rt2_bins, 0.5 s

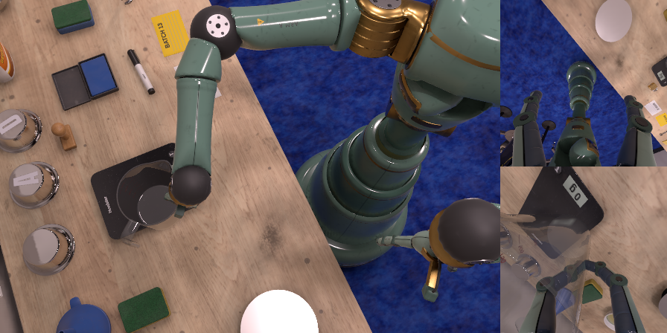R 407 -401 157, 3 -25 -97, -12 96 -26, 0, tips 0 -3 95, 0 4 95. L 399 -10 405, 0 0 -100, 0 -100 0, 83, tips 0 50 96, 0 -49 97. Camera 563 -187 1050, -29 -12 -95, -36 93 -1

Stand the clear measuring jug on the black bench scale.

0 102 69 116 126 129 178 255 128 128 128 128 128 128 128 128 128 128 128 128 0 128 128 128 128 128 128
